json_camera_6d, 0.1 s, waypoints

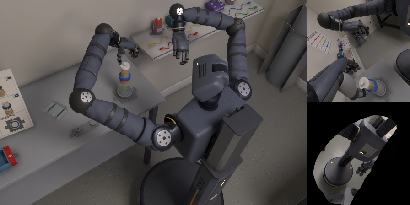R 134 -218 1462, -8 62 78, 26 77 -58, 44, tips 15 18 125, 23 76 125, 6 76 125, -10 40 66, -21 39 60. L -124 -203 1393, -9 59 81, -81 43 -40, 60, tips 15 -9 124, 21 -84 125, 4 -84 125, -12 -83 122, -28 -86 110. Base. Camera 2063, 8 -62 -78
{"right": {"position": [0.134, -0.218, 1.462], "rotation": [0.961, -0.160, 0.223, 0.263, 0.771, -0.580], "gripper": 0.044, "thumb": [0.015, 0.018, 0.125], "index": [0.023, 0.076, 0.125], "middle": [0.006, 0.076, 0.125], "ring": [-0.010, 0.040, 0.066], "little": [-0.021, 0.039, 0.060]}, "left": {"position": [-0.124, -0.203, 1.393], "rotation": [0.580, 0.689, -0.435, -0.809, 0.428, -0.403], "gripper": 0.060, "thumb": [0.015, -0.009, 0.124], "index": [0.021, -0.084, 0.125], "middle": [0.004, -0.084, 0.125], "ring": [-0.012, -0.083, 0.122], "little": [-0.028, -0.086, 0.110]}, "base": [0.000, 0.000, 0.000]}

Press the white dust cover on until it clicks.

{"right": {"position": [0.133, -0.218, 1.461], "rotation": [0.961, -0.160, 0.223, 0.263, 0.771, -0.579], "gripper": 0.044, "thumb": [0.015, 0.018, 0.124], "index": [0.023, 0.076, 0.125], "middle": [0.007, 0.076, 0.125], "ring": [-0.010, 0.040, 0.066], "little": [-0.021, 0.039, 0.059]}, "left": {"position": [-0.102, -0.175, 1.340], "rotation": [0.583, 0.669, -0.461, -0.809, 0.423, -0.409], "gripper": 0.060, "thumb": [0.015, -0.009, 0.124], "index": [0.021, -0.084, 0.125], "middle": [0.004, -0.085, 0.125], "ring": [-0.012, -0.085, 0.122], "little": [-0.028, -0.087, 0.109]}, "base": [0.000, 0.000, 0.000]}
